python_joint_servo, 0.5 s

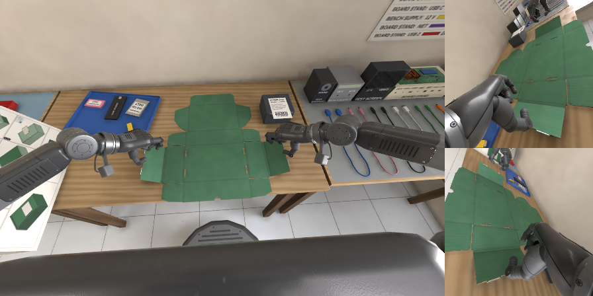R joints 63 71 -92 112 87 -24 -23, 394 -226 851, 8 12 -99, 56 82 14, 25, tips 23 19 106, 16 75 108, 6 44 74, -10 40 66, -21 39 60. L joints 26 66 -46 113 79 -39 -24, 393 225 853, 8 -11 -99, -58 81 -14, 26, tips 23 -19 106, 16 -76 107, 6 -43 74, -10 -40 66, -21 -39 59. Torso joints 329. Base. Head -3 58. Camera 68 -4 1406, 52 -3 -85, -6 -100 0
right.servo_j([1.096, 1.242, -1.599, 1.963, 1.526, -0.422, -0.409])
right.gripper.move(0.025)
right.move_thumb(0.023, 0.019, 0.106)
right.move_index(0.016, 0.075, 0.108)
right.move_middle(0.006, 0.044, 0.074)
right.move_ring(-0.010, 0.040, 0.066)
right.move_little(-0.021, 0.039, 0.060)
left.servo_j([0.449, 1.153, -0.807, 1.979, 1.378, -0.688, -0.412])
left.gripper.move(0.026)
left.move_thumb(0.023, -0.019, 0.106)
left.move_index(0.016, -0.076, 0.107)
left.move_middle(0.006, -0.043, 0.074)
left.move_ring(-0.010, -0.040, 0.066)
left.move_little(-0.021, -0.039, 0.059)
torso.move(0.329)
base.move(0.000, 0.000, 0.000)
head.move(-0.061, 1.007)

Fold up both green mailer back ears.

right.servo_j([1.097, 1.248, -1.598, 1.965, 1.534, -0.423, -0.416])
right.gripper.move(0.026)
right.move_thumb(0.016, 0.018, 0.107)
left.servo_j([0.446, 1.157, -0.805, 1.979, 1.383, -0.683, -0.416])
left.move_thumb(0.017, -0.018, 0.106)
left.move_index(0.016, -0.075, 0.107)
left.move_middle(0.006, -0.044, 0.074)
left.move_little(-0.021, -0.039, 0.060)
